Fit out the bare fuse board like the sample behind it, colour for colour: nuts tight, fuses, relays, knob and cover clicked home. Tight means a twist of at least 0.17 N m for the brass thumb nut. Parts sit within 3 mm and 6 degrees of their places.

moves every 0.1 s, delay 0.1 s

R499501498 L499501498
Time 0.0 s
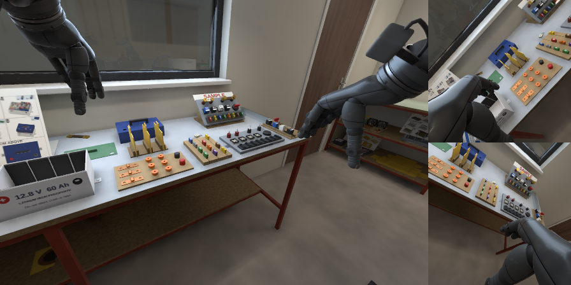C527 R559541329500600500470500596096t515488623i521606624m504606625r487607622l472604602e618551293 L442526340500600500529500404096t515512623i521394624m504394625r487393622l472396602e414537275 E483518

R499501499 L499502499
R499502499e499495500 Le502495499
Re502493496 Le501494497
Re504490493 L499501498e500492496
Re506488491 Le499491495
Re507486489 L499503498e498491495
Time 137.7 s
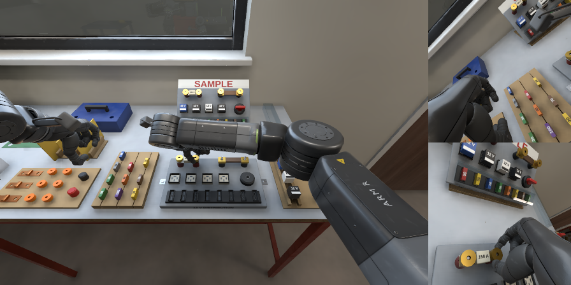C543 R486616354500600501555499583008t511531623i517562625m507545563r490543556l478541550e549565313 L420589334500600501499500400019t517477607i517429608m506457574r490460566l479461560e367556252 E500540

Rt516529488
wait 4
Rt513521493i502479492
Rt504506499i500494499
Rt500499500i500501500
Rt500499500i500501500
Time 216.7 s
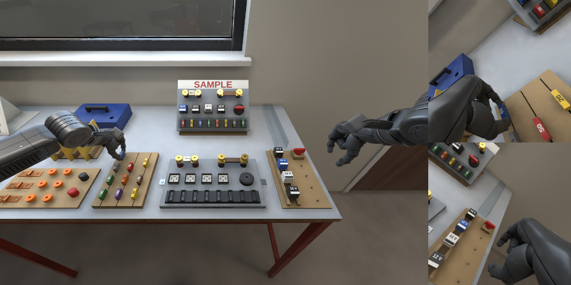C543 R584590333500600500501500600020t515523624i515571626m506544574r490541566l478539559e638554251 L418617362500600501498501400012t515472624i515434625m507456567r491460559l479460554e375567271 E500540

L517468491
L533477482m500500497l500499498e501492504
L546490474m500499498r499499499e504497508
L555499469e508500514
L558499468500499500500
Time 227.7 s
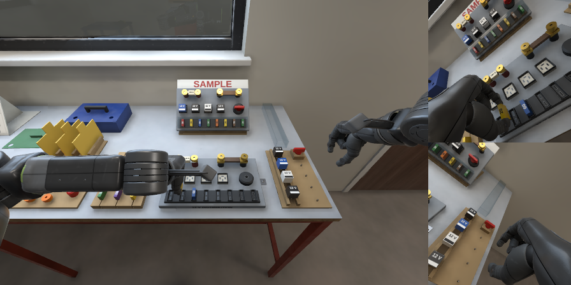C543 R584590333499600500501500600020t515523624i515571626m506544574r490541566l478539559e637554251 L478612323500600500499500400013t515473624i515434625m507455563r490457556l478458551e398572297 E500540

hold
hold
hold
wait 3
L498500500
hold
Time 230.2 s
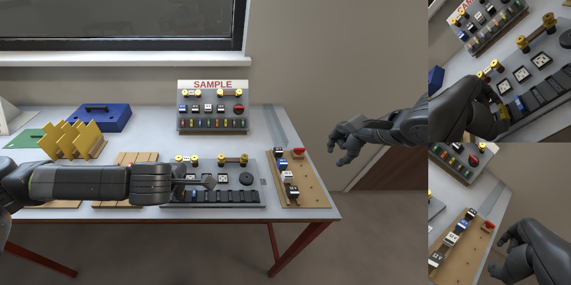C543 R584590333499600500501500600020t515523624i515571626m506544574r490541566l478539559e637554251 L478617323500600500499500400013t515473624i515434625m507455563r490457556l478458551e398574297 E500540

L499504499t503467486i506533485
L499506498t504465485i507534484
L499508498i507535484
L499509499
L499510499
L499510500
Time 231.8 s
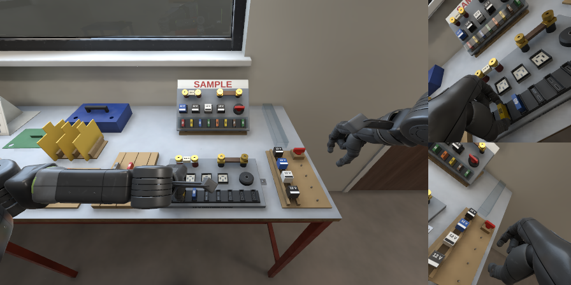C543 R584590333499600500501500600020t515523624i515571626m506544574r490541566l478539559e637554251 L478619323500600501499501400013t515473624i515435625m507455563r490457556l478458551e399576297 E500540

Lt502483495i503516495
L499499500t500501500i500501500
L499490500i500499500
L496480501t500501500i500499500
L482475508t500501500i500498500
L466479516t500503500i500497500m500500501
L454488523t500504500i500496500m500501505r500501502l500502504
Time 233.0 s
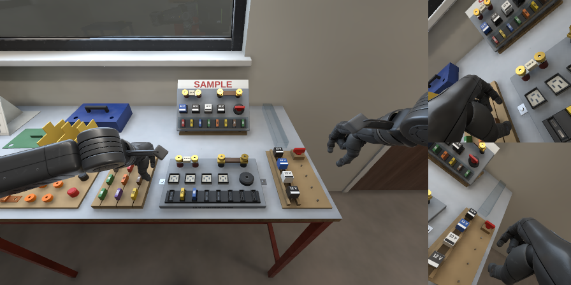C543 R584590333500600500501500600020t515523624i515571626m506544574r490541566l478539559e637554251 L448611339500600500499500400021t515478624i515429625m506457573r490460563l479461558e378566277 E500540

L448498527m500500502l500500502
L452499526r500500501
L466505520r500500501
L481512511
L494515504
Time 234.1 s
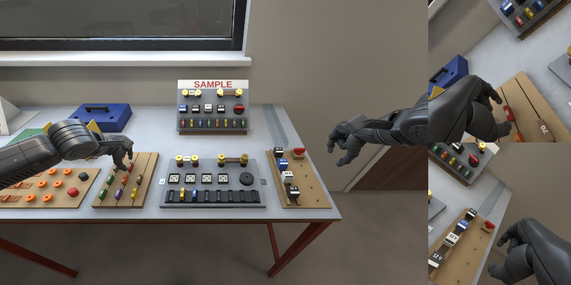C543 R584590333500600500501500600020t515523624i515571626m506544574r490541566l478539559e638554251 L429616350500600500499500400021t515478624i515429625m506457574r490460566l479461560e373566268 E500540

hold
L501500499
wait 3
L500504499
L501508497
L501511497
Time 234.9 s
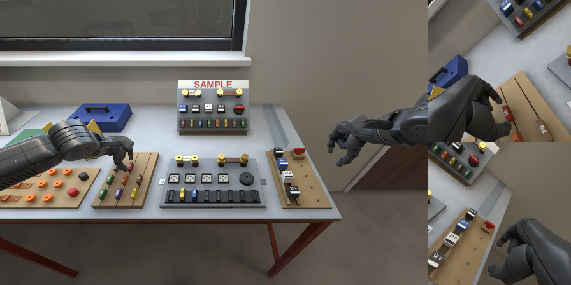C543 R584590333500600500501500600020t515523624i515571626m506544574r490541566l478539559e638554251 L430617349500600500499500400021t515478624i515429625m506457574r490460566l479461560e373567268 E500540

L500509498
L499506500
hold
hold
L500499500
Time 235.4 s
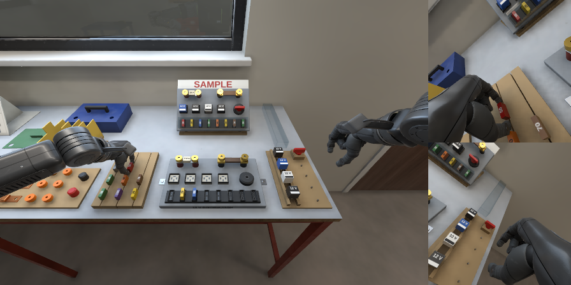C543 R584590333500600500501500600020t515523624i515571626m506544574r490541566l478539559e638554251 L430621349500600500499500400021t515478624i515429625m506457574r490460566l479461560e373568268 E500540

Lt500495500i500505500
Lt500490500i500509500
L500499500t500495499i500505499m500500499l500500499
Lt501489497i501511497m500500497r500500497l500500498
Lt502482495i503518494l501500497
Lt502481495m500500497r500500497
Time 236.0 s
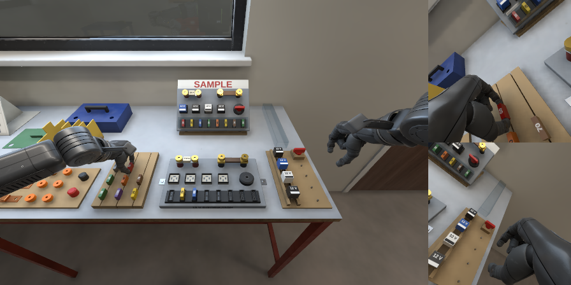C543 R584590333500600500501500600020t515523624i515571626m506544574r490541566l478539559e638554251 L430621349500600500499500400013t515473624i515434625m506457572r490460564l479461558e373568268 E500540

Lt502481495i503518494m500500497r500500497l501499497
L500499500i502519494m500500497r500500497
L500495500m500500497r500500497l500500498
L500488499m500500497r500500497l500500498e499493500
L502476498e499489501
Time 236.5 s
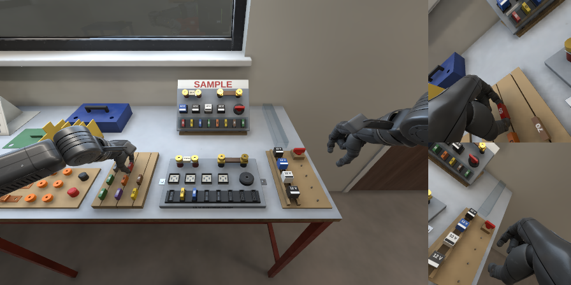C543 R584590333500600500501500600020t515523624i515571626m506544574r490541566l478539559e638554251 L430619349500600500499500400012t515472624i515434625m506457567r490460560l479460554e373567268 E500540

L506465497m500500497r500499497l500499498
L517467490
L532479480
L544492471m500499498r499499499l500499499
L548498467
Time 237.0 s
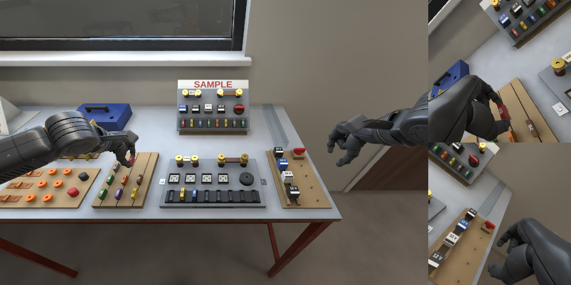C543 R584590333500600500501500600020t515523624i515571626m506544574r490541566l478539559e638554251 L440608343500600500499500400012t515472624i515434625m507456564r490459557l478459552e375564272 E500540

L549500466
L550501465m500499499r500498499e522504531
L550501466e527504535
L545502470e528505534
L534506477
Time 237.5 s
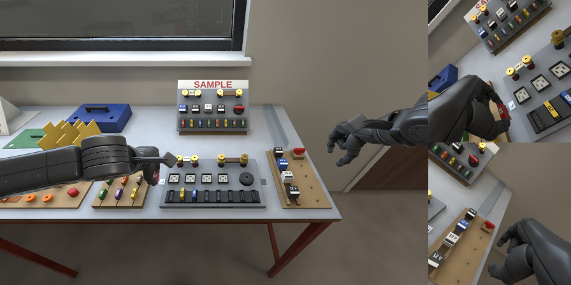C543 R584590333500600500501500600020t515523624i515571626m506544574r490541566l478539559e637554251 L464608327500600501499501400013t515472624i515434625m507455562r490457556l478459551e386567287 E500540

L520514486
L508517493
L502515497
L500509499
hold
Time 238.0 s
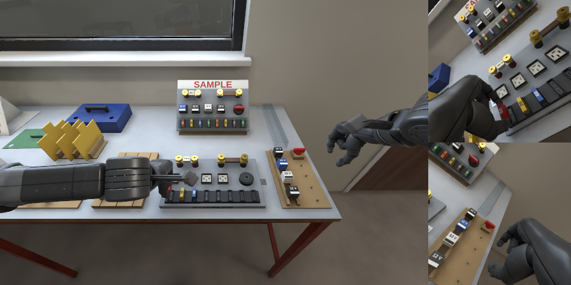C543 R584590333500600500501500600020t515523624i515571626m506544574r490541566l478539559e637554251 L469615323500600500499500400013t515473624i515434625m507455562r490457556l478459551e390572290 E500540

hold
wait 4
L498499499
hold
hold
hold
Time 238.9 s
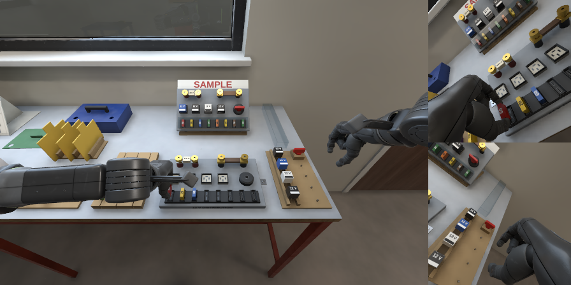C543 R584590333500600500501500600020t515523624i515571626m506544574r490541566l478539559e637554251 L469615323500600500499500400013t515473624i515434625m507455562r490457556l478459551e390572290 E500540

hold
L500500499500501500500t501481494
L500501499500502500500
L500502499
L499503499
L499503499
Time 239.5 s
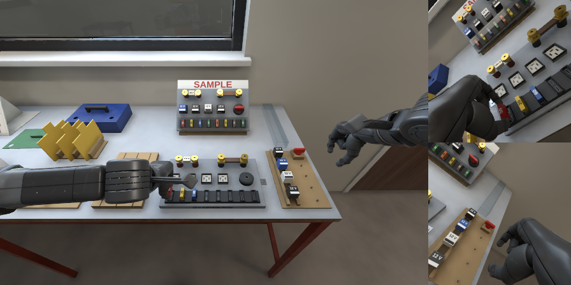C543 R584590333500600500501500600020t515523624i515571626m506544574r490541566l478539559e637554251 L469616323500600500498500400013t514472624i515434625m507455562r490457556l478459551e390572290 E500540

L499504499
L500503500
L499503500
L499504500
L499504500
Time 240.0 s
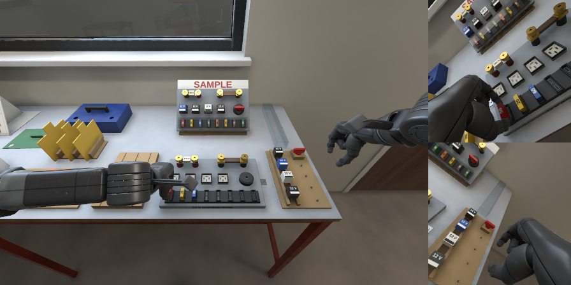C543 R584590333499600500501500600020t515523624i515571626m506544574r490541566l478539559e637554251 L469617323500600500498500400013t514472624i515434625m507455562r490457556l478459551e389573289 E500540

hold
hold
hold
Lt502478492i504522492
L499503499t503468487i506532486m500500501
L499506499t503467486i506533485
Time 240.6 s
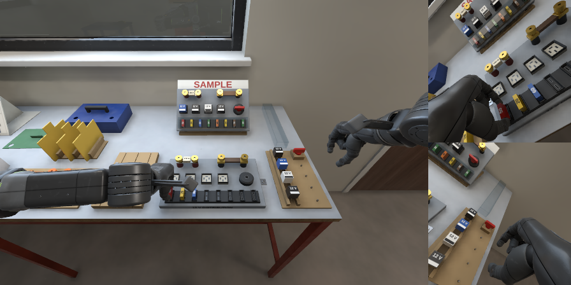C543 R584590333499600500501500600020t515523624i515571626m506544574r490541566l478539559e637554251 L469618323500600500498500400013t515472624i515434625m507455562r490457556l478459551e390573289 E500540

L499508499t503466486i506534485
L499509499
L499510499
L499511499
L499511499
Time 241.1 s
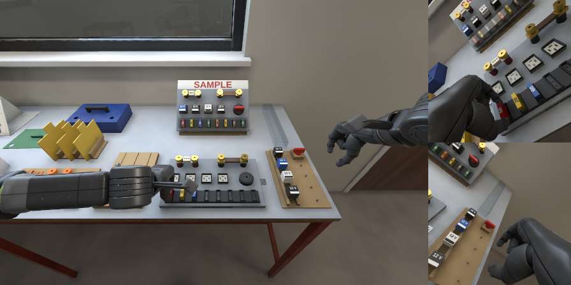C543 R584590333499600500501500600020t515523624i515571626m506544574r490541566l478539559e637554252 L469620323500600501498501400012t515471624i515434625m506455563r490457556l478459551e389575289 E500540

L499513499
L499500501500500500500t505466486m500500499
L499500500499500500500
hold
hold
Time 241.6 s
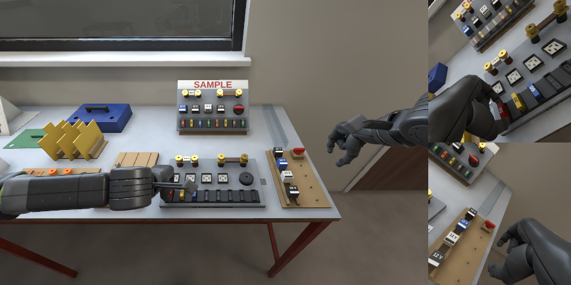C543 R584590333500600500501500600020t515523624i515571626m506544574r490541566l478539559e637554251 L469620323500600502498502400012t515472624i516434625m507455562r490457556l478459551e389575289 E500540

hold
hold
L500501499499500500500t503468487i505532486
L499500499t501483495i502516495
L499498499t500501500i499500500
L499489500i500499500
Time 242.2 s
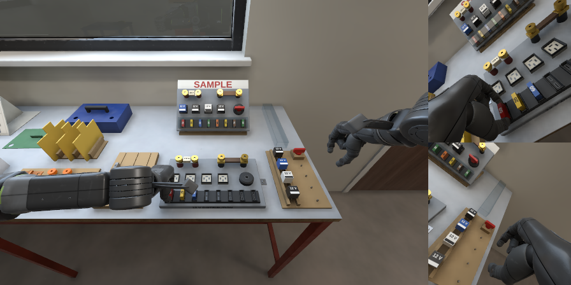C543 R584590333500600500501500600020t515523624i515571626m506544574r490541566l478539559e637554251 L469620322500600500498500400013t515472624i515433625m507455562r490457556l478459551e389575289 E500540

L496479502t500502500i500499500
L483474508t500502500i501499500
L467478514t500503500i500497500m500500501
L456486520499499500500t500505500m500501505r500500503l500501504
L452492523t500503500m500501506r500502506l500501503
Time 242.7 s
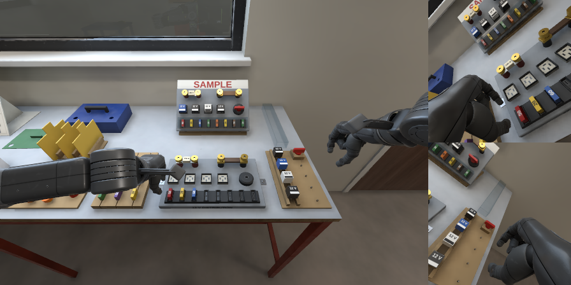C543 R584590333499600500501500600020t515523624i515571626m506544574r490541566l478539559e637554251 L459611327500600500498500400019t515476624i515430625m507455564r490457556l478459552e382569282 E500540

L452497524m500500506r500504505l501503504e475488466
L455501522m500500506r500502505l501502503
L468507515m500500505r500499503l501501503
L482513507500499500500m500501504r500499503
L493514502m500500502r500500502l500500502
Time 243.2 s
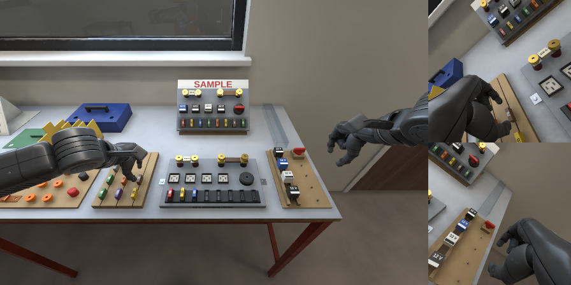C543 R584590333500600500501500600020t515523624i515571626m506544574r490541566l478539559e638554251 L442612336500600499499499400021t515478624i515429625m507456573r490459564l479461558e374566270 E500540

L498512500
Lr500501501
Ll500500501
L500500500r500500501
hold
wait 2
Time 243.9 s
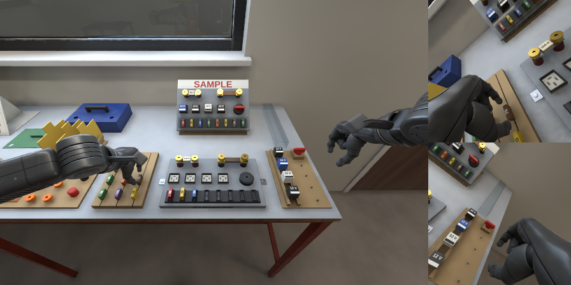C543 R584590333500600500501500600020t515523624i515571626m506544574r490541566l478539559e637554251 L441616336500600499500499400021t515478624i515429625m507456574r490460566l478461560e374567269 E500540

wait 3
L501504500
L501508501
L501511500
L500510500
hold
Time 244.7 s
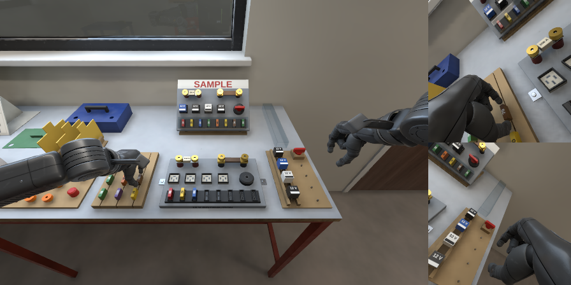C543 R584590333500600500501500600020t515523624i515571626m506544574r490541566l478539559e637554251 L442619336500600499499499400021t515478624i515429625m507456574r490460566l478461560e374568270 E500540

L499502500
hold
Lt500498500i499502500
Lt500492500i499504500
L500499500t500491500i500505500
Lt500496500i500505500
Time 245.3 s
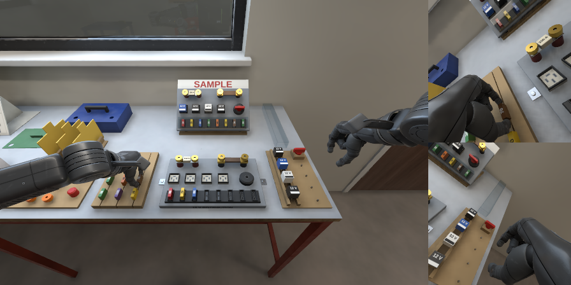C543 R584590333500600500501500600020t515523624i515571626m506544574r490541566l478539559e637554251 L441620336500600499500499400014t515473624i515431626m507456574r490460566l478461560e374569269 E500540

Li501504499
Lt501492498i502512497m500500498r500500498l501499498
L499499500t502483495i503518495m500500497r500500497
L499493500t502480494i502519494m500500497l501499497
L500484499t502480494i502519494m500500497r500500497
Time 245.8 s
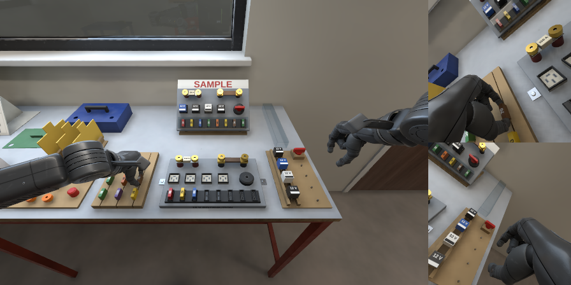C543 R584590333500600500501500600020t515523624i515571626m506544574r490541566l478539559e637554251 L441619336500600499500499400013t515472624i515434625m507456571r490459564l479460557e374568269 E500540

L505472498i503519494m500500497r500500497l500500498
L513465497m500500497r500500497l500500498
L530472497m500500497r500500497l500500498e515493527
L547485495e525498540
L556495493m500500497r500499497l500499498
